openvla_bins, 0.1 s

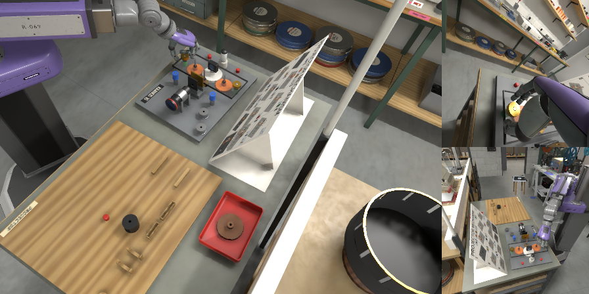R -131 -328 1152, -7 57 82, 91 -30 29, 40, tips 15 20 122, 24 75 123, 6 75 123, -8 30 76, -17 31 68. Base. Camera 842, 6 -56 -83

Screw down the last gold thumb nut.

128 128 127 131 105 92 100 128 130 128 128 128 128 128 125 128 128 128 128 128 129 130 128 128 128
